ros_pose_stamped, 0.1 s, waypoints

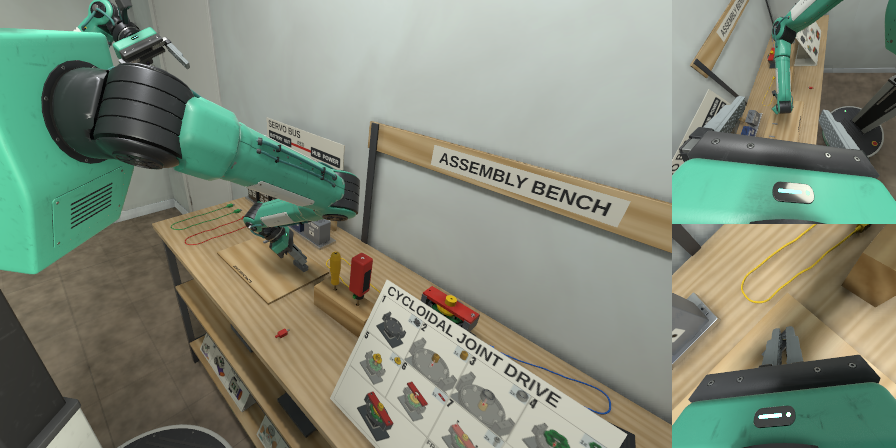R 542 -349 51, 14 -62 -77, -97 -23 0, 8. L 525 6 602, -25 -78 -57, -77 51 -37, 110. Base. Camera -357 -576 721, 86 12 -50, 16 -99 4
right_pose: {position: {x: 0.5421, y: -0.3485, z: 0.0510}, orientation: {x: 0.736, y: -0.585, z: 0.266, w: 0.212}}
right_gripper: {position: 0.0077}
left_pose: {position: {x: 0.5250, y: 0.0060, z: 0.6021}, orientation: {x: 0.343, y: -0.816, z: 0.354, w: 0.302}}
left_gripper: {position: 0.1100}
base: {forward: 0.0000, left: 0.0000, turn_left: 0.000}

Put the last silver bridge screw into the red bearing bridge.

right_pose: {position: {x: 0.5451, y: -0.3766, z: 0.0779}, orientation: {x: 0.737, y: -0.586, z: 0.263, w: 0.211}}
right_gripper: {position: 0.0000}
left_pose: {position: {x: 0.5247, y: 0.0054, z: 0.6022}, orientation: {x: 0.342, y: -0.816, z: 0.354, w: 0.302}}
base: {forward: 0.0001, left: -0.0007, turn_left: 0.001}
